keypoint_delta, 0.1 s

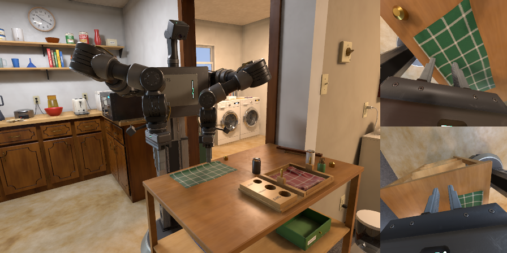R -117 282 687, 0 100 0, -53 0 85, 22. L 76 364 948, 0 100 1, -18 1 -98, 39. Base. Camera 1273, -1 21 98, 100 4 0

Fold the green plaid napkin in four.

R500500499500500500500500500 L494500491489500495511501499 B500500500
